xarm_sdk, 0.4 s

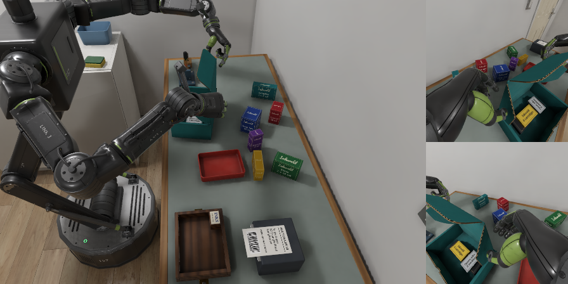R 541 -144 187, -10 66 -75, 99 14 0, 40, tips 15 19 124, 21 74 125, 4 74 125, -12 75 122, -28 77 109. L 595 121 186, -35 -57 -74, -85 53 0, 24, tips 15 -19 124, 15 -74 125, 6 -43 74, -10 -40 66, -21 -39 59. Base. Camera 475 -893 789, 8 69 -72, 99 -11 1
right.set_servo_cartesian([540.8, -143.7, 186.5, -179.7, -41.8, 97.9])
right.set_gripper_position(353)
right.move_thumb(14.9, 19.5, 124.1)
right.move_index(21.0, 74.3, 125.3)
right.move_middle(4.0, 74.4, 125.1)
right.move_ring(-12.0, 74.7, 122.0)
right.move_little(-27.6, 77.2, 109.2)
left.set_servo_cartesian([594.9, 120.7, 186.2, 179.8, -42.0, -121.6])
left.set_gripper_position(215)
left.move_thumb(14.9, -19.3, 124.1)
left.move_index(15.3, -73.8, 125.1)
left.move_middle(6.2, -43.4, 74.1)
left.move_ring(-9.8, -40.1, 66.0)
left.move_little(-21.3, -38.9, 59.3)
base.move(0.0, 0.0, 0.0)

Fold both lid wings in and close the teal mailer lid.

right.set_servo_cartesian([540.6, -122.2, 186.1, -179.7, -41.8, 97.9])
right.move_thumb(15.1, 19.4, 124.1)
right.move_index(21.0, 73.6, 125.3)
right.move_middle(4.1, 74.3, 125.1)
right.move_ring(-12.1, 74.6, 122.0)
right.move_little(-27.6, 77.7, 109.2)
left.set_servo_cartesian([585.7, 101.5, 184.9, 179.8, -42.0, -121.6])
left.set_gripper_position(217)
left.move_thumb(14.9, -19.7, 124.3)
left.move_index(15.2, -73.9, 125.1)
left.move_middle(6.0, -43.5, 73.9)
left.move_ring(-9.9, -40.2, 65.7)
left.move_little(-21.2, -39.1, 59.4)
base.move(0.1, 0.0, 0.0)
